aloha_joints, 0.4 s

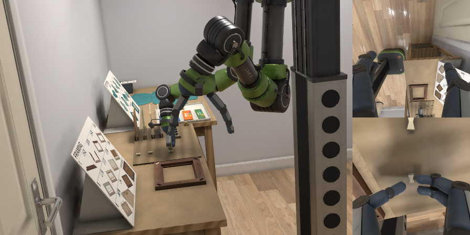R joints 18 -1 80 35 -88 74, 432 -279 831, -1 -6 -100, -11 -99 7, 18, tips 0 -18 129, 12 17 131, -12 17 131. L joints 54 6 129 37 -108 138, 358 496 1157, 2 2 -100, 99 -14 2, 126, tips 0 75 145, 12 -74 147, -12 -74 147. Torso joints 792. Base. Camera 446 1558 1502, -3 -96 -28, -99 6 -11
[0.946, 0.103, 2.252, 0.647, -1.882, 2.402, 1.00, 0.000, 0.075, 0.145, 0.012, -0.074, 0.147, -0.012, -0.074, 0.147, 0.320, -0.013, 1.400, 0.618, -1.543, 1.298, 0.14, 0.000, -0.018, 0.129, 0.012, 0.017, 0.131, -0.012, 0.017, 0.131, 0.792, 0.000, 0.000, 0.000]

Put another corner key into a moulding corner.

[0.946, 0.103, 2.252, 0.647, -1.881, 2.402, 1.00, 0.000, 0.075, 0.145, 0.012, -0.074, 0.147, -0.012, -0.074, 0.147, 0.323, -0.012, 1.392, 0.616, -1.534, 1.298, 0.14, 0.000, -0.017, 0.129, 0.012, 0.017, 0.130, -0.012, 0.017, 0.131, 0.792, 0.000, 0.000, 0.000]
